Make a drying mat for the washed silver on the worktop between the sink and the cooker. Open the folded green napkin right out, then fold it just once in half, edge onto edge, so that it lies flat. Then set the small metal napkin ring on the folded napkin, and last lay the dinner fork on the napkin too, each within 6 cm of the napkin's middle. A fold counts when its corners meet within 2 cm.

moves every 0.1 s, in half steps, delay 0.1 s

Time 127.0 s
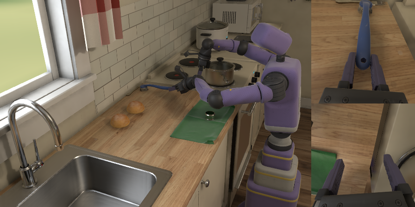C526 R554659663476597504518500598066e618625679 L514669650429544556562500579024e564650569

L501498499
hold
hold
L504498498500500500490
hold
hold
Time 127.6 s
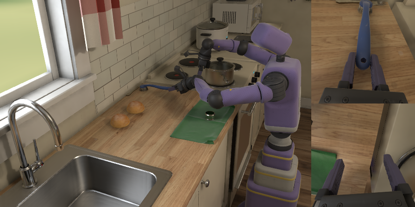C526 R554659663476597504518500598066e618625679 L514669650429544556562500579024e564650569

hold
L501492499503500503500
L503486500506500508500
L504484498506500508500
L503488497505500507500
L503492497
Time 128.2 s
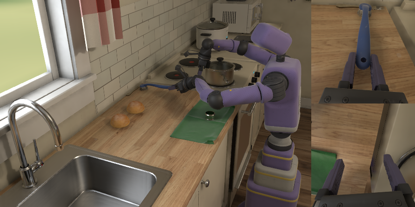C526 R554659663476597504518500598066e618625679 L514667650428539557562500579023e564650568

L504496498503500503500
hold
hold
L492494509
L483490519
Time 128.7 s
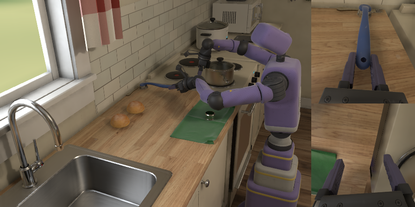C526 R554659663476597504518500598066e618625679 L514667650427537557562500579023e564650569

L479492527
L480494525
L485496519
R504498498 L491498513
L496500504499500499500
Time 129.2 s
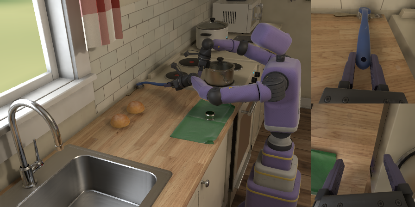C526 R554659663476597504518500598066e618625679 L508666657427537557562500579023e565649578

L500502500495500493500
L503504497492500490500
L504506498492500490500
L504504498492500490500
L506504497492500490500
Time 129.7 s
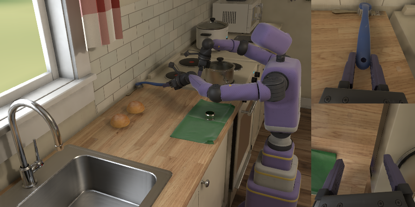C526 R554659663476597504518500598066e618625679 L507667658430545556562500578023e566646581

hold
L507498495497500497500
L510498492
L514500491500500500500
L518500489
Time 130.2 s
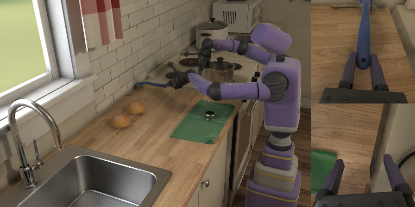C526 R554659663476597504518500598066e618625679 L508668657432549554562500578023e565646580

L522498488
L525498485
L525498482
L526500483e496498483
L525500485
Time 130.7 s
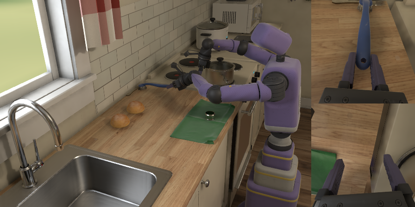C526 R554659663476597504518500598066e618625679 L513668654432549554562500578023e564646573

L521498486
L515498489
L508500494
L506500497
hold
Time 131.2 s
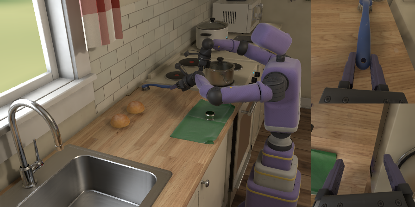C526 R554659663476597504518500598066e618625679 L517668651432549554562500578023e564646571

hold
R513488509500504500500 L496508486503498503500
R524478521500506503500 L489516474503496506500
R530474527500506503500 L484522464503492506500
R531474528500508500500 L482526460503488506500
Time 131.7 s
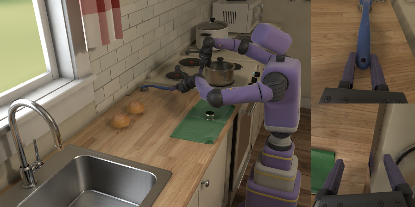C526 R557656666475597505520500598066e622624682 L515670648429546554560500580023e564649567

R525476526500506500500 L478526464501488501500
R521482519500504500500 L475520474499488499500
R513490509 L478514483497488497500
L485506489498492496500
L488502495
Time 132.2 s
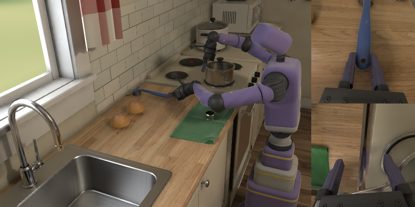C526 R561652672475597506524500597066e625622684 L508676641424546546551500586023e564652566

L490500499
L492498500
L493496499
L495498493
L495498488
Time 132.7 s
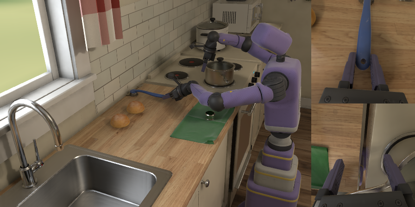C526 R562652672475597506524500597066e625622684 L505676640424547545551500586023e564652567

L492500482
L490498478
L489498477
L489498477
L490500478
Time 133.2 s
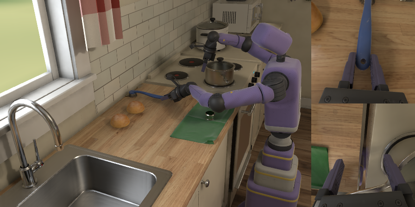C526 R562652672475597506524500597066e625622684 L503676636424547546552500586023e564651563

L492500479
L495498485
hold
hold
hold
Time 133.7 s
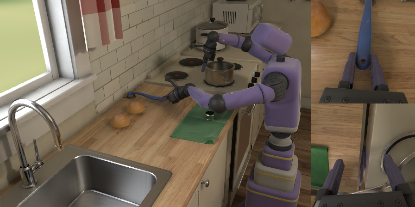C526 R561652672475597506524500597066e625622684 L501677632424547546552500586023e564651561

L521498497500500503500
L543498503502504504500e502504489
L557498532503510506500e500504506
L561500563503514506500
L558498585502518504500
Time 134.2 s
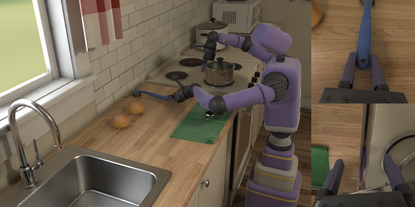C526 R561652671475597506524500597066e625622684 L511677639426543551557500582023e565653562

L553498594504518504500
L543498595506518505500
L531496598504516504500
L506496586503512503500
L482496567
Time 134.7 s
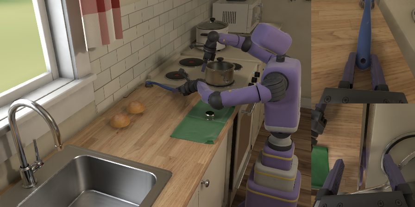C526 R561652672475597506524500597066e625622684 L520677664433540562568500574023e567655577

L475496540
L479496514
L489496501
L494496497
L498496496
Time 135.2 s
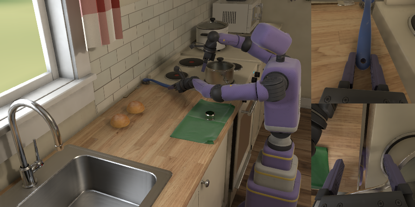C526 R562652672475597506524500597066e625622684 L514677672433540563569500573023e571652592

L501496496501500501500
hold
hold
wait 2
L507498493
L505498491
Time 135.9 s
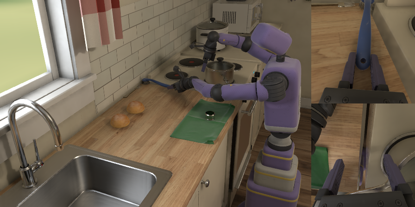C526 R562652672475597506524500597066e625622684 L514676672433539563569500573023e571652591

hold
L505498494
hold
hold
L501498490
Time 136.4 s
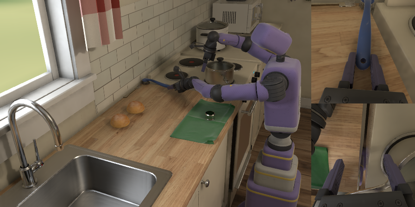C526 R562652672475597506524500597066e625622684 L514677672433539563569500573023e571652591

L498498485499500499500
L496498480
L495498479e495492493
L497498476
L500498473500498500500
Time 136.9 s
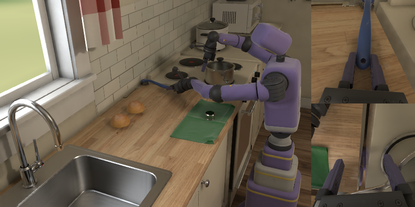C526 R561652672475597506524500597066e625622684 L512676668433540563569500573023e569651587

L506500470500496500500
L510498468
L513498468500498500500
L515500471500496500500
L518500471500494500500
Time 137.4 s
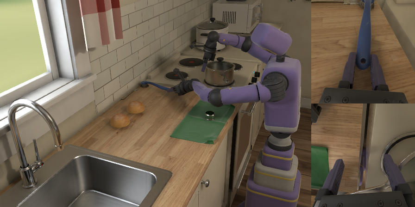C526 R561652672475597506524500597066e625622684 L514676660431540561566500575023e566653578

L521500471500496500500
L523498472500496500500
L520498475500496500500e495484482
L512500484e494478492
hold
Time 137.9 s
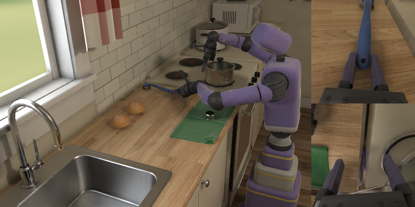C526 R562652672475597506524500597066e625622684 L518676654429539558564500577023e565652571

L504500498
hold
L504498501
L509498517
L512498535500504500500
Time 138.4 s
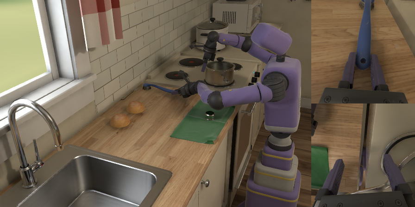C526 R561652672475597506524500597066e625622684 L519677656429540558564500577023e565652573

L499498540500506500500
L485498538
L475496528500502500500
L471496517
L476496508
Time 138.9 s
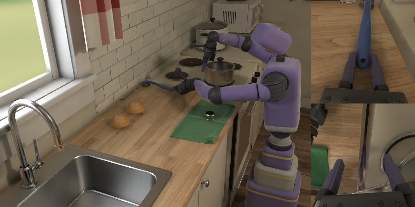C526 R561652672475597506524500597066e625622684 L514677665431540560566500575023e567651584

L485496505
L494496500
hold
hold
L501498490
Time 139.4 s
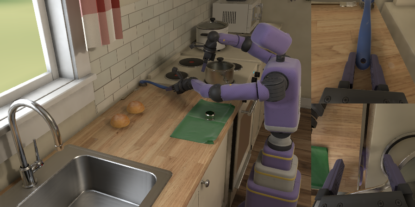C526 R562652672475597506524500597066e625622684 L511676667431540560566500575023e568650587

L498498485501498501500
L499498480
L502498477
L502498474
L500498476
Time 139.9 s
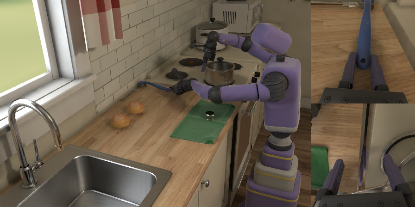C526 R562652672475597506524500597066e625622684 L510676662431540560565500576023e567651582

L500498479
L502498483
L507498493
L506498503
L502498507
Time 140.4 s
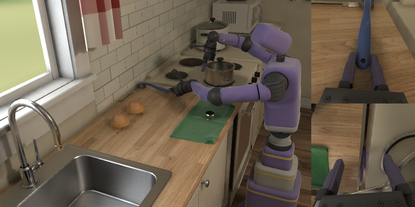C526 R561652672475597506524500597066e625622684 L510676659430539560565500576023e566651579

L495498506
L494498497
L497498489
L499498480
L503498476e495494485
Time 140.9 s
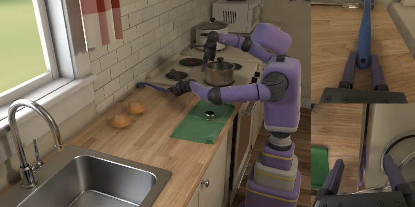C526 R561652672475597506524500597066e625622684 L508676659431539560566500576023e566651580

L506498473
L507498474
L508500488
L506500503
L498498511
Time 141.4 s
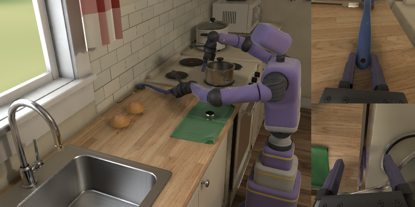C526 R561652672475597506524500597066e625622684 L509676655430539560565500576023e565650575

L491498510
L493498505
L501498499500500500500
hold
hold
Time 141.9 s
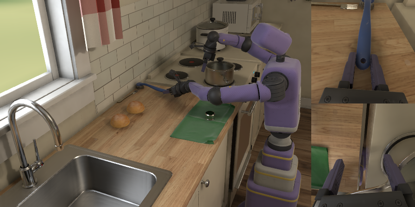C526 R561652672475597506524500597066e625622684 L507676657431540560565500576023e566650578

L503498497
hold
L506498497500498500500
L507498495500496500500
L505498488500496500500
L506498478
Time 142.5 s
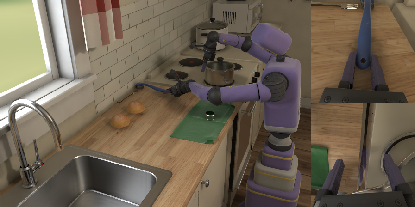C526 R561652672475597506524500597066e625622684 L507676657429540559564500577023e566650578

L507498471
L508498470
L509498481
L506500497
L498500509
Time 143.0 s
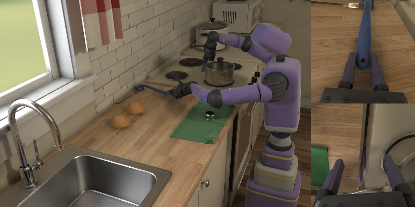C526 R561652672475597506524500597066e625622684 L508676652429540558564500577023e565650572

L489500509
L487498502
L493496493
L502496486
L510498477
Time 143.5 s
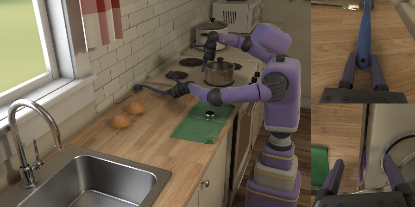C526 R561652672475597506524500597066e625622684 L505676653429540558564500577023e565650574

L515498471
L518498468
L514500478
L506500500
L494498513
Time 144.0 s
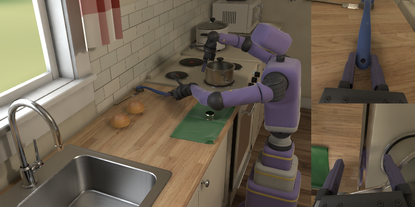C526 R562652671475597506524500597066e625622684 L508676647429540558564500577023e564651568

L481498515
L481498509
L492498503
hold
L504498496
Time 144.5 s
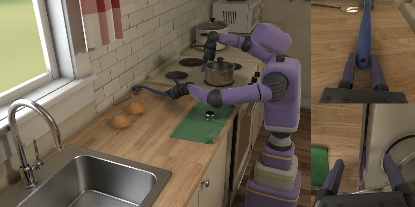C526 R561652672475597506524500597066e625622684 L504676650429540558564500577023e565650572

hold
L508502497497498497500
L515510498491496489500e500486518
L517516499486496482500e500478524
L513520498485498481500e501480528
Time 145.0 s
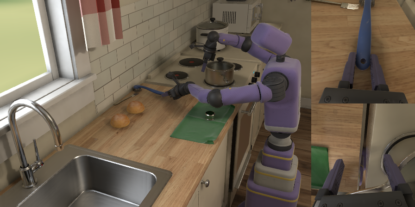C526 R561652672475597506524500597066e625622684 L506678650430546555562500578023e564648574

L508520497485500481500
L504516496486500482500
L503510497489500488500
L499502499
L494498492500498500500
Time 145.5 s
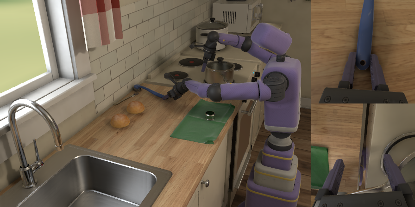C526 R561652672475597506524500597066e625622684 L506682650438561549562500578023e565645579

L493498483501496499500
L497498476500496500500
L503498473500496500500
L510498474500496500500
L516500474500496500500
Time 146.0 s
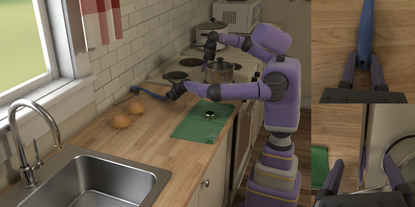C526 R561652672475597506524500597066e625622684 L504682646437562547560500580023e564645575

L521500473500496500500
L526500475500494500500
L529500477
L528500474
L515498481
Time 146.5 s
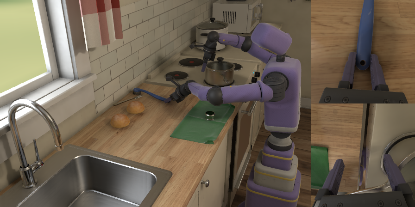C526 R561652672475597506524500597066e625622684 L510683639434561545556500583023e563645565

L493498493
L486500501
L494498500
hold
hold
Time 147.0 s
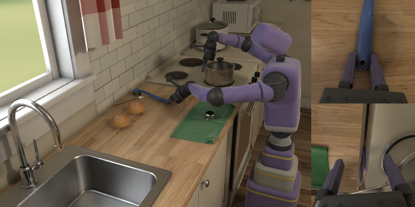C526 R561652672475597506524500597066e625622684 L508683638435561545556500583023e563645566

hold
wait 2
L501498501
L503498503
hold
hold
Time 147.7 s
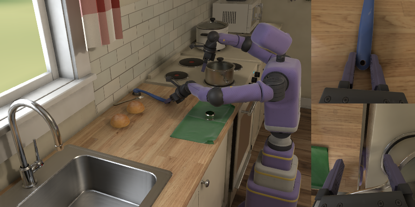C526 R561652672475597506524500597066e625622684 L508682638435561545556500583023e563645566

hold
L482498487500498500500
L462498474500496500500
L461498462
L471498458
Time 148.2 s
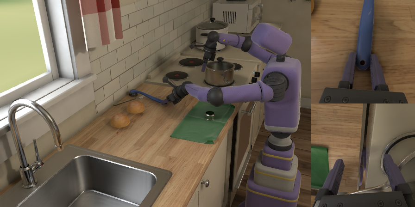C526 R561652672475597506524500597066e625622684 L501683634434562544555500583023e563645566

L484498464
L500498476e500494492
L513498485
L524498492
L531498496
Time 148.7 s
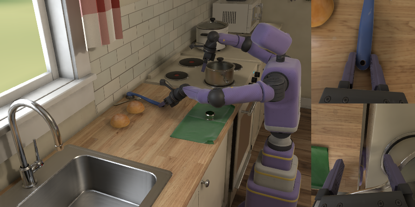C526 R561652672475597506524500597066e625622684 L501682628434561543555500584023e563644560

L537500498
L541500494
L545500489
L546500485
L543500482
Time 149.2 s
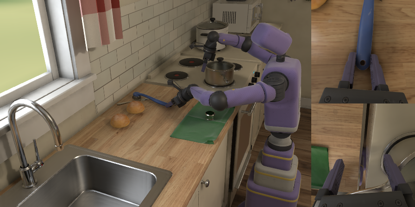C526 R561652672475597506524500597066e625622684 L511682626434561544555500584023e564644553

L539500481
L537500480
L534500480
L530500481
L527500482
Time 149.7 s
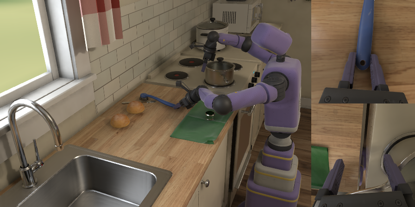C526 R561652671475597506524500597066e625622684 L521682620434561544555500584023e566645545

L523500483
L514500491
L506500497
hold
hold
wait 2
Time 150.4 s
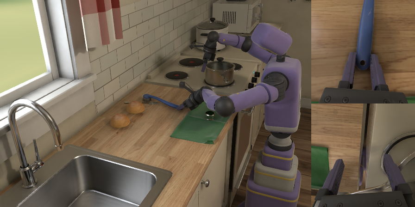C526 R561652671475597506524500597066e625622684 L523683618434561544555500583023e567645543

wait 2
L487494518500496500500e489492530
L468490538500492500500
L453486549500488500500
L442486550500482500500
L439486544500480503500
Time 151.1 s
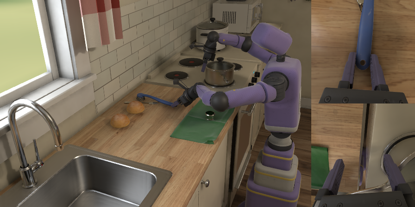C526 R561652672475597506524500597066e625622684 L513681628431563536547500588023e564644557

L442490534502480504500
L461492519501482501500
L482494505500484503500
L494496497500488503500
L497498497501490501500
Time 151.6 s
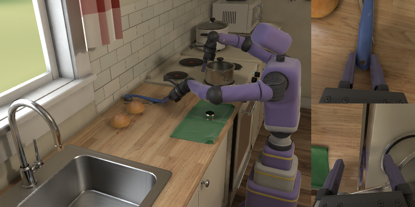C526 R561652672475597506524500597066e625622684 L503680633425562525532500595023e563644570

L489498503501490501500
L479498511500492500500
L477496511500490500500
L480496504500488503500
L487496494500488503500
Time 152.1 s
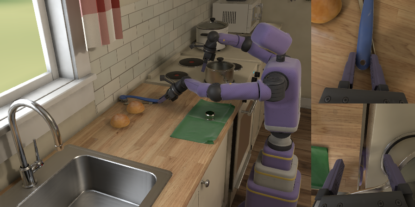C526 R561652672475597506524500597066e625622684 L497680635423562517522500597023e565645579

L491496486501490501500
L492496485500492500500
L495498488500492500500
L500498492
hold
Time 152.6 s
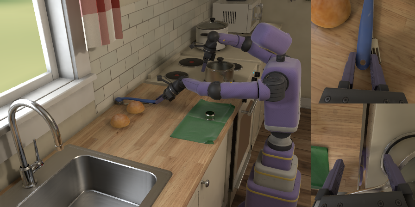C526 R561652672475597506524500597066e625622684 L494680633422562512515500599023e566645582

hold
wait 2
L507498495
L508498494
hold
L507496495
